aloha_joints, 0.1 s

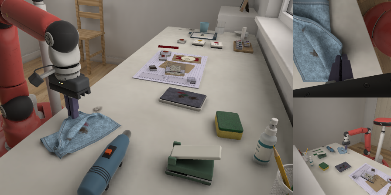R joints -22 2 3 97 0 81 -97, 422 166 768, 0 0 -100, -85 -52 0, 2. Torso joints 194. Camera 1025 84 1134, -78 42 -47, 45 89 3
[-0.379, 0.032, 0.047, 1.694, 0.004, 1.416, -1.690, 0.02, 0.194]

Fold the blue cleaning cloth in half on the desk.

[-0.390, 0.093, 0.064, 1.557, -0.001, 1.493, -1.765, 0.00, 0.194]
